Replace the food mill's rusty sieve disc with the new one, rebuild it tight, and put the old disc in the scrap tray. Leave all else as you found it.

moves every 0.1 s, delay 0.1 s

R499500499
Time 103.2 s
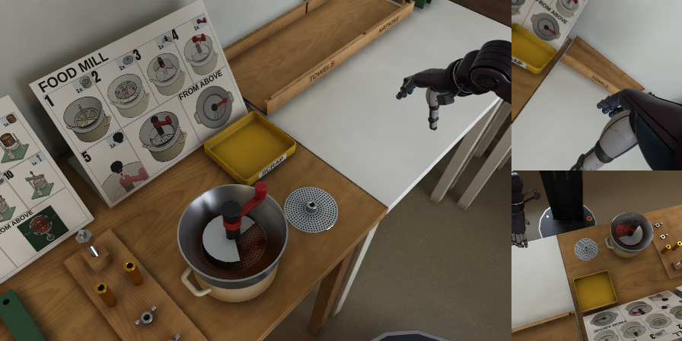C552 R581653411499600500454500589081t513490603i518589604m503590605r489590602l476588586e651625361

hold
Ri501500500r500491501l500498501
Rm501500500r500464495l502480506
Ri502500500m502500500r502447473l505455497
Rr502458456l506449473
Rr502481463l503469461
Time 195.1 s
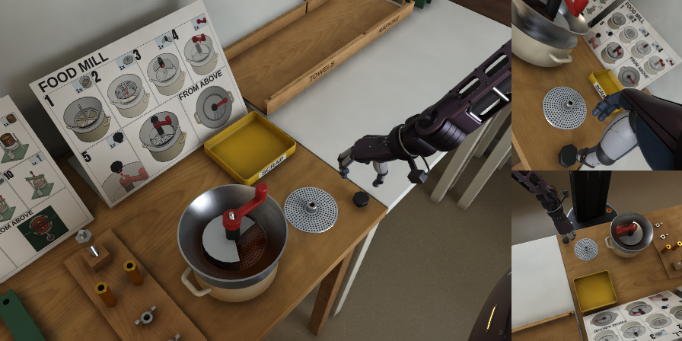C552 R550670381499600499409500543050t512508605i520570605m505571605r492534555l482533550e611572377

R479470489500506500500
R472473486500506500500
R467475483500506500500
R467476482500506500500
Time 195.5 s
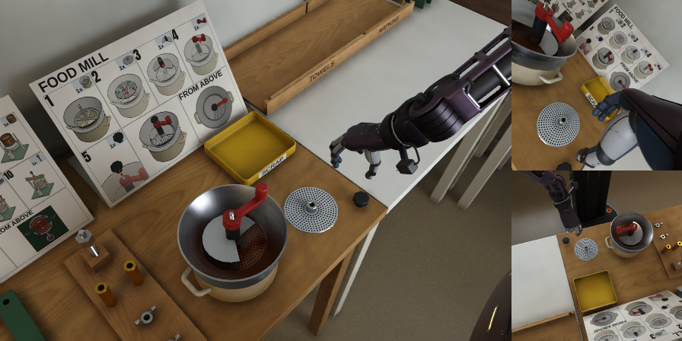C552 R543658377500600500414500550050t512508605i520570605m505571605r492534555l482533550e610567379

R469477482500506500500
R470477482500506500500
R470477483500506500500
R468478483500506500500e467497507
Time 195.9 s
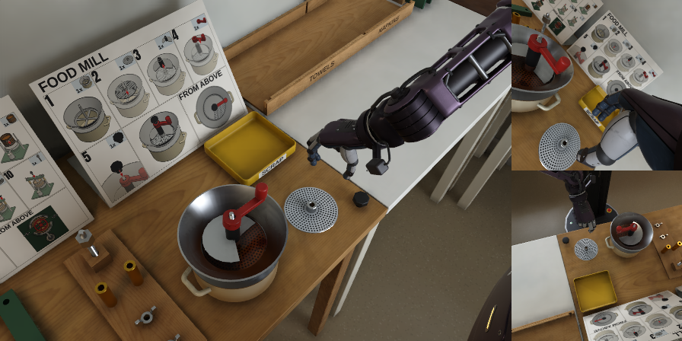C552 R531649370500600500418500558050t512508605i520570605m505571605r492534555l482533550e601568381

R465485482500506500500
R463492481500505500500
R463497480500505500500e453507499
R464498480500504500500e452505496
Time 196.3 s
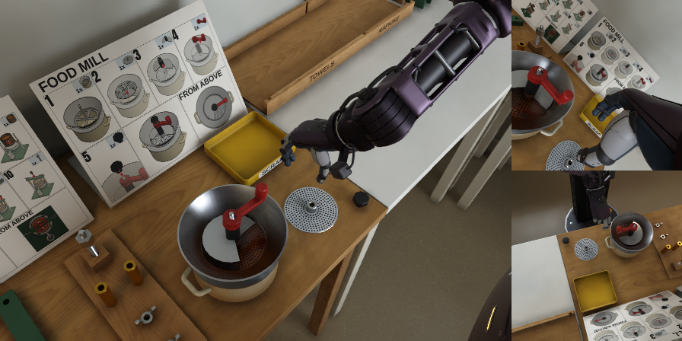C552 R516642363500600499424500564050t512508605i520570605m505571605r492534555l482533550e581569383

R464498480501504500500e453504494
R464498481501504500500
R463499480500505500500e456504489
R465500480500504500500e455498487
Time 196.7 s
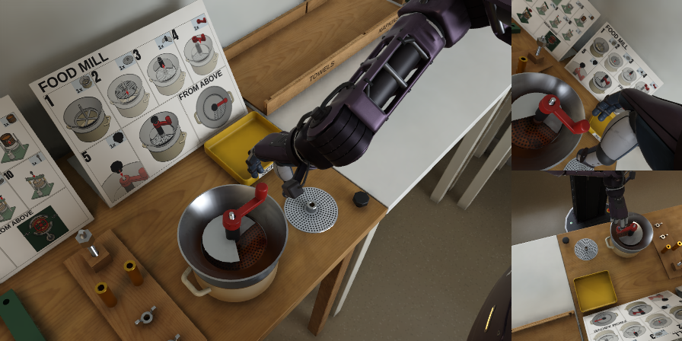C552 R503642356500600500427500568050t512508605i520570605m505571605r492534555l482533550e567571381

R473503485e464496488
R483507490500501500500e477498491
R490509493e486502493
R491510493e488505493
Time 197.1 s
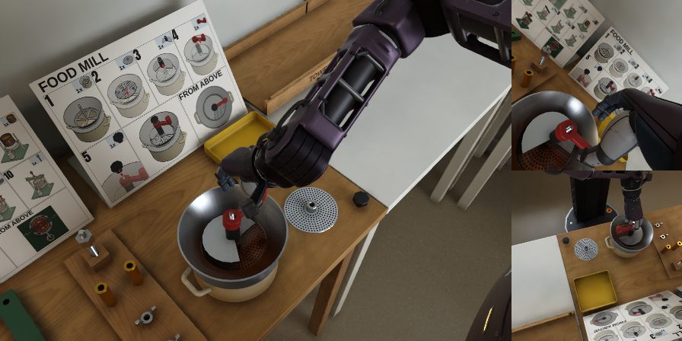C552 R492643350500600500430500571050t512508605i520570605m505571605r492534555l482533550e553570376

R491510493
R490509493
R493506494
hold
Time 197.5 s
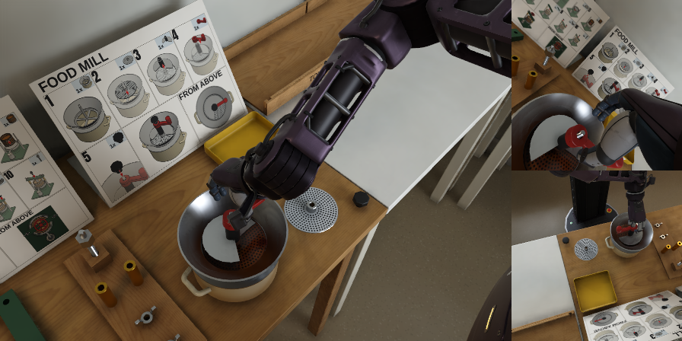C552 R488648348500600499430500571050t512508605i520570605m505571605r492534555l482533550e548573372

hold
hold
hold
hold
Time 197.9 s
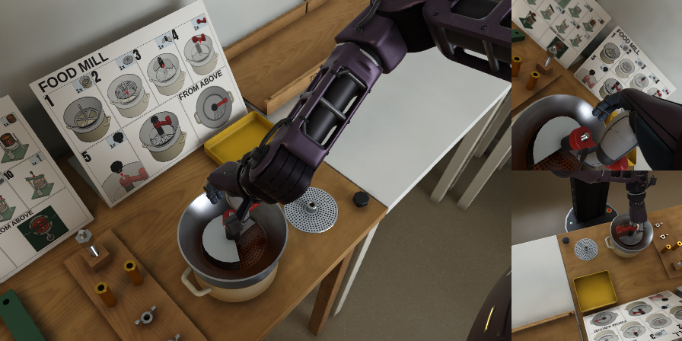C552 R488648347500600499430500571050t512508605i520570605m505571605r492534555l482533550e548573372

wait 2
R502505499500500501500t501503500i500498500m500498500
R503510499499500502500t501512499i500494500m500494499r500500498l500500499
R503513499498500502500t501505500i500497500m500497500r499500500l501500500
R502513499498500502500t500498500i500501500m500501500r500500501l500500501
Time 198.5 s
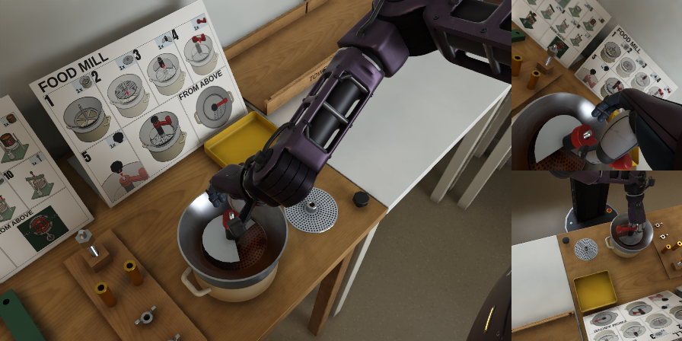C552 R489651347498600498430500571039t513515604i520566605m505567605r492533554l482533549e549575372

R501513499498500503500m500502500r500500501l500500501
R501513498
R501508498t500499500
hold
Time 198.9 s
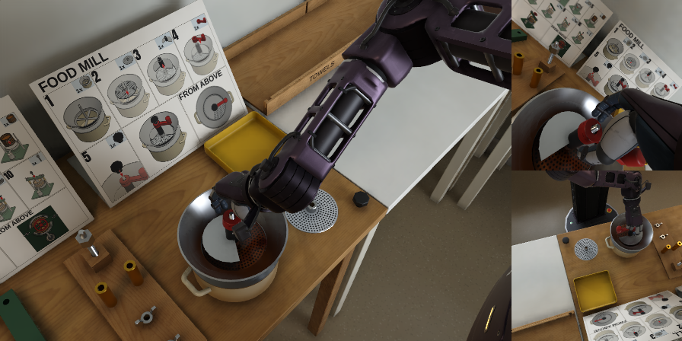C552 R489656347495600496430500571046t513510605i520569605m505568605r492533556l482533550e551579372

hold
Rt500506500i500494500m500494500
Rt500512500i500488500m500488500
Rt500512500i500488500m500488500
Rt500505499i500498500m500498500
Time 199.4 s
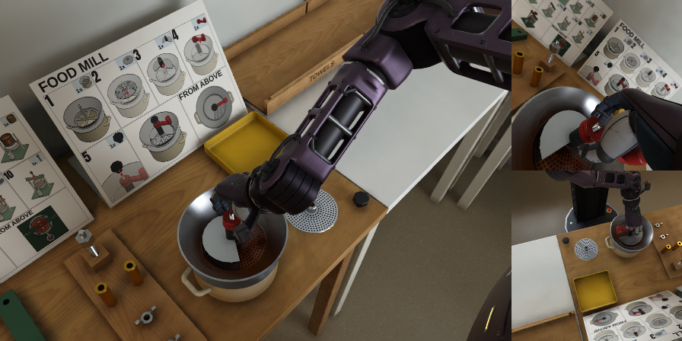C552 R489656347495600496430500571035t513515605i520563605m506563605r492533556l482533550e551579372

Rt502518495i499492498m499494498r500500498l500500498
Rt504531487i498485495m499487494l501500498
Rt504533485i498482494m499485493r500500497l501500498
Rt503524491i499485496m500490496l501500498
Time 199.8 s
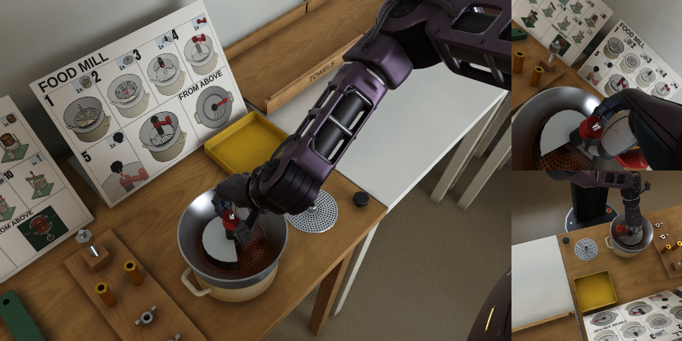C552 R489656347495600496430500571021t512524603i519559605m505556604r492533554l482533549e551579372

Ri499484495m500489496r500500498
Rt503520493i498486496m500491497r500500498l500500498
Rt502517495i498488497m500493498r500500498l500500498
Rr500500498
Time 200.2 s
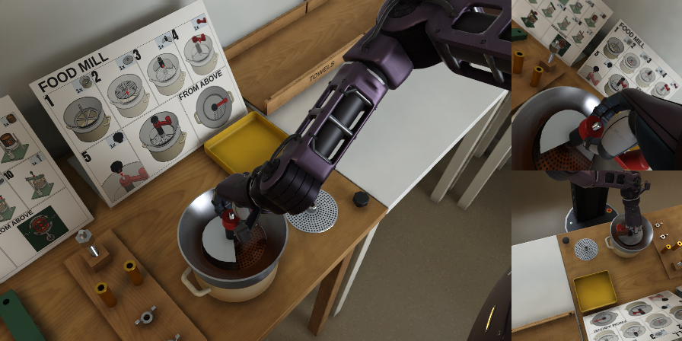C552 R489656347495600496430500571021t512524604i520558605m504555604r492533551l482533546e551579372

Rt502513497i499490498m501496499r500500498l500501498
Rt502511497i499492498m501497499r500501498
R499499498502500499500t502510497i499493498m500498499
R499499498503500498500t502509497r500501499l500501499
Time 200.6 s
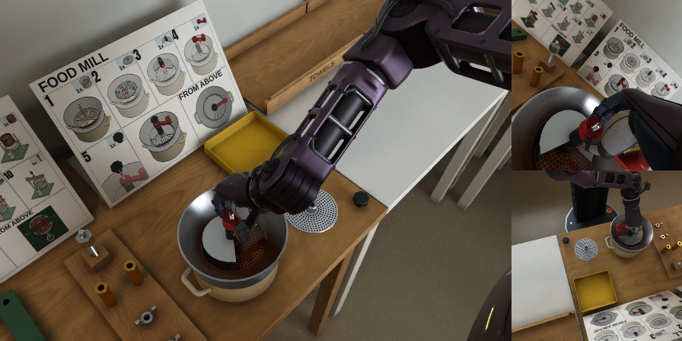C552 R489656348495600496430500571022t512522604i520558605m505555604r492534549l482534544e551579372

R499499498503500497500e491496497
R499498498502500497500t503515496i499491498m500495498r499501499
R499496498t503523493i499487497m500492497
R500495498t504527490i498485496m500490496
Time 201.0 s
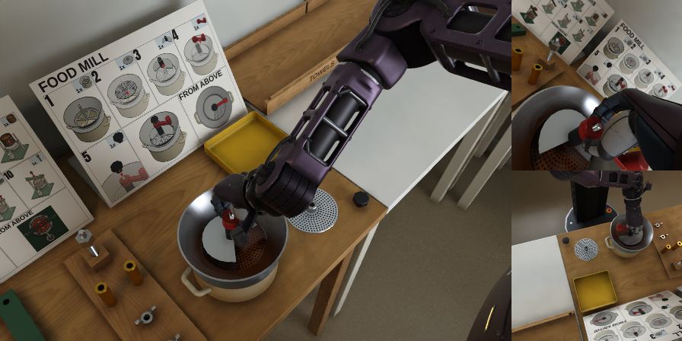C552 R489656348499600500430500571022t512522604i520558605m505555604r492535548l482535543e548578371

R499494498i498484495m500489496r500501499l500501499
R499495499t504523491i498485495m500490496
Rt503516495i499489497m500494498r500501499
Rt503514497i499491498m500495499
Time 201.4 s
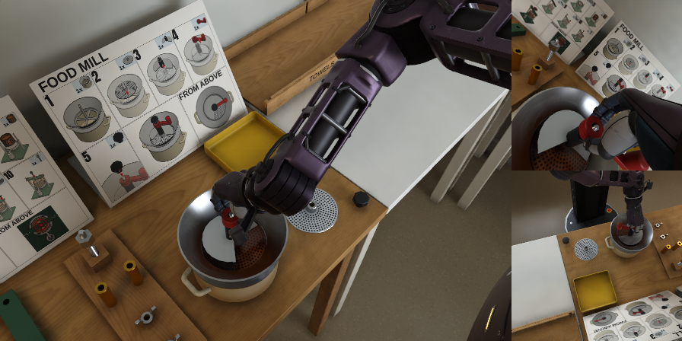C552 R489654348499600500430500571021t512523604i520558605m505555604r491536547l482535543e548577371

Rt503514497
hold
R500499498i498490497
R499497498
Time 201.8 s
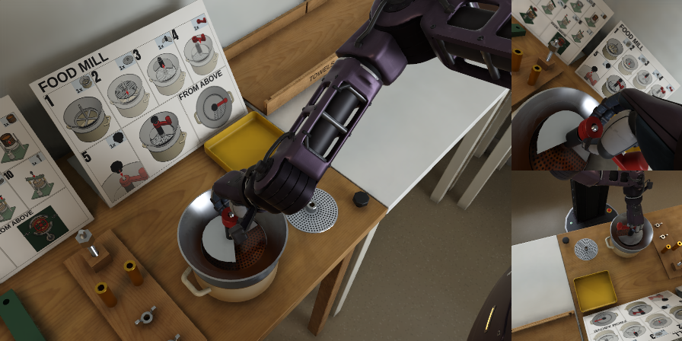C552 R489654348499600500430500571022t512522605i520558605m505555605r491536547l482536542e548577371

R499495498t502512497i499491498m501497499
R500494498t502513496
R500493498t501514496m500497498
R500493499m500496498
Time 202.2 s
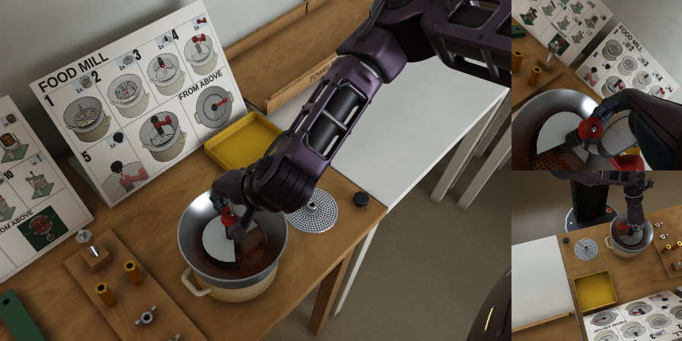C552 R489653347499600500430500571022t513522605i520558605m505555605r491536547l482536542e548576372

R499493499m500495498
R500494499t502515496i498489497
R500494498t502516495
R500494498
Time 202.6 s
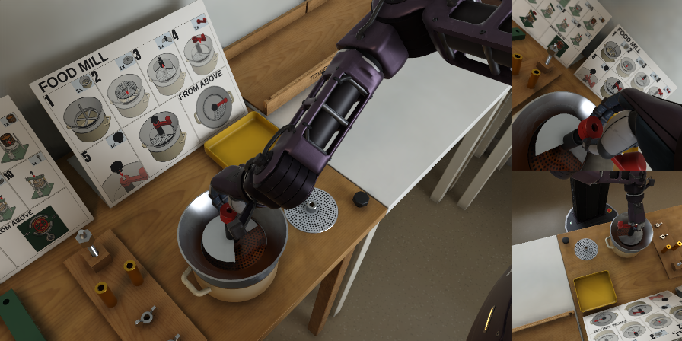C552 R489650347499600500430500571022t513522604i520558605m505555605r491536547l482536542e549575372

R500493498m500495498
R501490499m500494498
R501486499e500489503
R500484498e498485503
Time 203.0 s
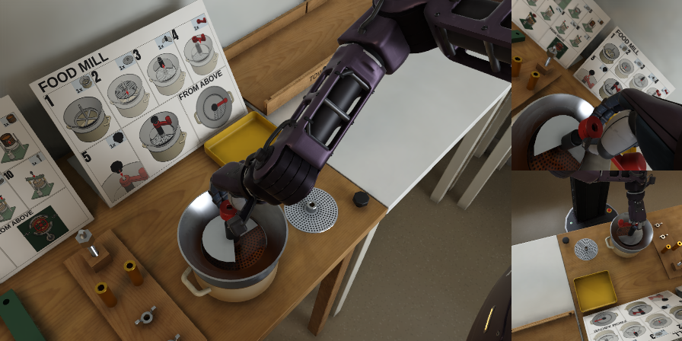C552 R489647347499600500430500571021t513523604i520558605m505555605r491536547l482536542e549572373

R500485498e496484502
R500490498
hold
hold
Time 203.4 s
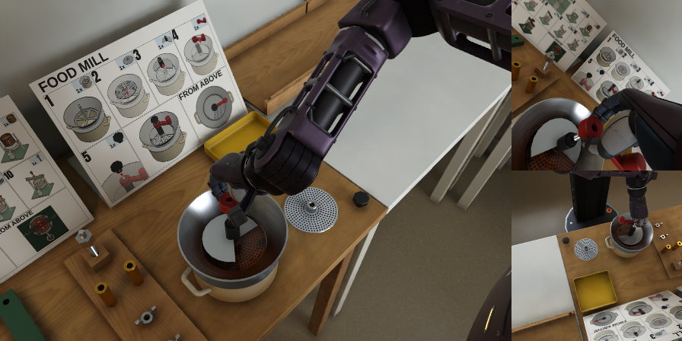C552 R489642347499600500430499571021t513523604i520558605m506555605r491536547l482536542e548568374

hold
R510501507
R520502516
R527503522
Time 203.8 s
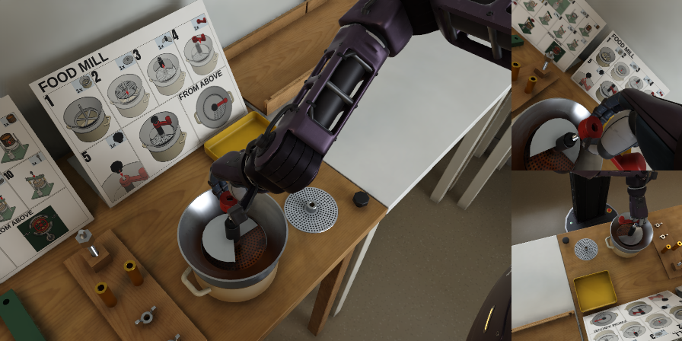C552 R491642349499600500430500571021t513523604i520558605m506555605r491536547l482536542e552568376

R529502522e531494513
R529502521
R528502521
R528502522
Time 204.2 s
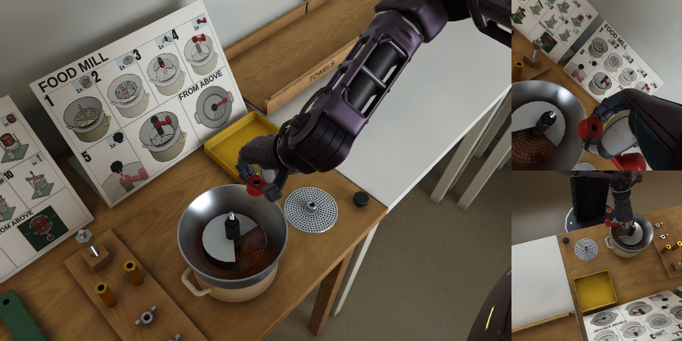C552 R501643357499600500430500571021t513523604i520558605m506555605r491536547l482536542e562566380

R527502521
R528501522e534492506
R528502521e537496504
R527507522e540504501
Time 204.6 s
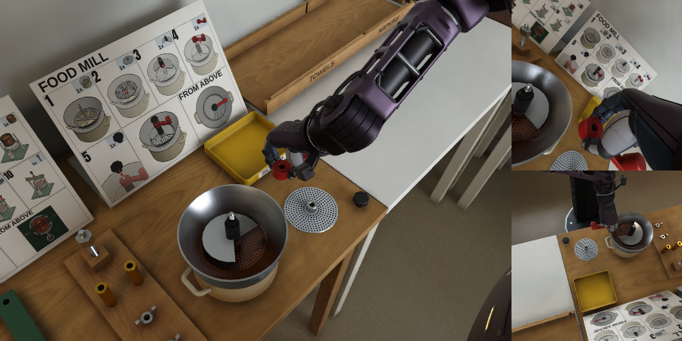C552 R513644368499600500430499571021t513523604i520558605m506555605r491536547l482536542e579564384

R526514522500500501500e538507499
R525517525499500502500e532505497
R524518526e528502497
R525518526499500501500e528503496
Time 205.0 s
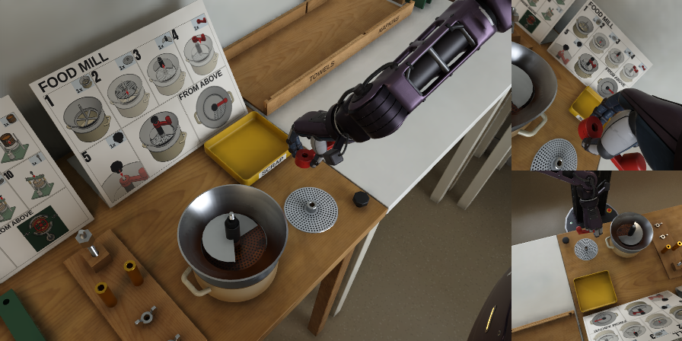C552 R524650377498600499430499571021t513523604i520558605m506555605r491536547l482536542e593566383

R525517525499500501500t502518494i498488496m500493497e529506494
R526517524499500502500t502515496i498489497m500495498e525505494
R526516525e522504494
R525517524500500502500t502519494i499487496m499493497e517503495
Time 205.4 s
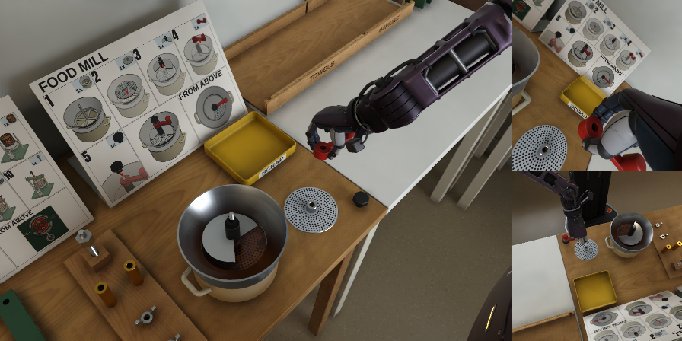C552 R532656387496600497430499571021t513523604i520558605m506555605r491536547l482536542e600568381

R525517524t502522493i499486496m499492497
R526518524499500501500t502524491i498485495m500491496
R526518524499500501500
R526518525499501502500
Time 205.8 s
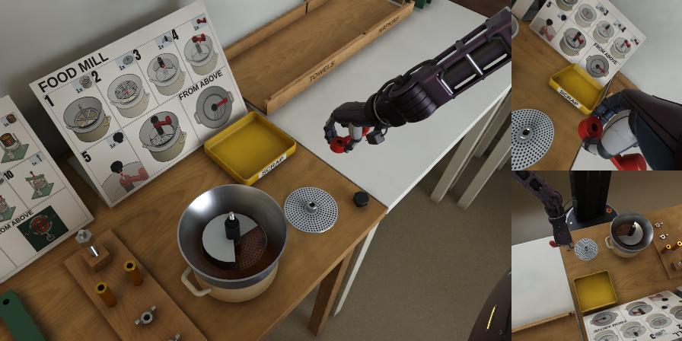C552 R544664398494600496429499571020t513523604i520558605m505554605r491536547l482536542e607570379

R524518523499501502500t502523492
R519521519
R514525515499500501500
R510528512499500502500
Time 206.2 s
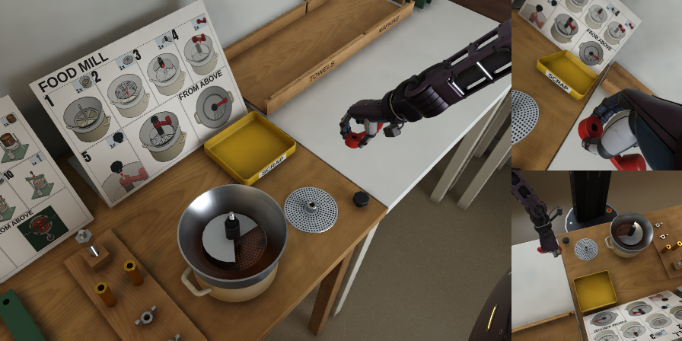C552 R552671406492600494430498571020t513523604i520558605m506554605r491536547l482536542e609574377

R509528512499500502500t502521493i498486496m499493497
R509528511
R510527510500500501500t502520493
R507524506
